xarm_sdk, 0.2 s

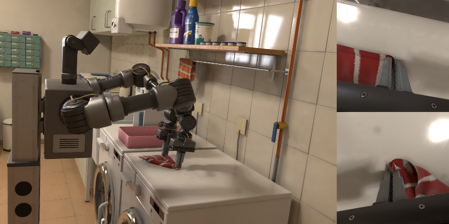R 535 -102 864, -12 0 -99, -99 -1 12, 3. L 529 68 865, -12 0 -99, 99 1 -12, 7. Base. Camera -46 -1429 1375, 35 92 -18, 94 -34 8
right.set_servo_cartesian([534.9, -101.7, 864.4, 173.3, 0.0, -89.7])
right.set_gripper_position(25)
left.set_servo_cartesian([529.0, 67.8, 865.4, -172.9, 0.0, 90.5])
left.set_gripper_position(51)
base.move(0.0, 0.0, 0.0)

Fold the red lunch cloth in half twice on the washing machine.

right.set_servo_cartesian([532.9, -101.9, 862.7, 173.2, 0.0, -89.7])
right.set_gripper_position(44)
left.set_servo_cartesian([526.4, 68.8, 862.1, -172.8, 0.0, 90.5])
left.set_gripper_position(48)
